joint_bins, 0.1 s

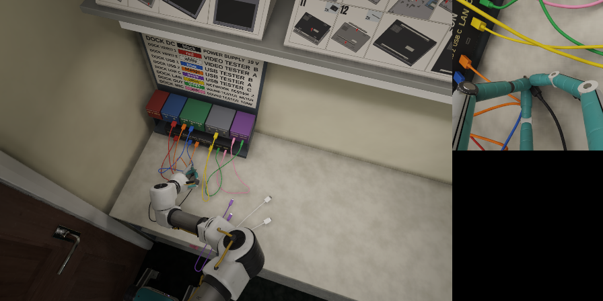R joints 80 23 -124 99 24 -64 -66, 679 -32 30, 67 -3 -74, -74 4 -67, 2, tips 0 -1 198, 9 4 200, -10 4 199. Torso joints 471. Base. Camera 300 -313 1097, 44 15 -88, 34 -94 1

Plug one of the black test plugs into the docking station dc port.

127 129 127 133 125 125 130 0 128 128 128 128 128 128 128 128 128 128 128 128 128
